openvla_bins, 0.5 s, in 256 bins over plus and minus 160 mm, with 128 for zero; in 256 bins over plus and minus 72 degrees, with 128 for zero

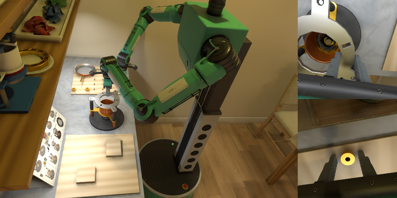R -204 -127 1632, -14 75 65, 15 66 -73, 44. L -246 -39 1306, -14 75 65, -6 -66 75, 28. Base. Camera 1015, 14 -75 -65

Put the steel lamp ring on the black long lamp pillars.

128 128 128 128 128 128 103 127 135 134 128 128 128 42 128 128 128
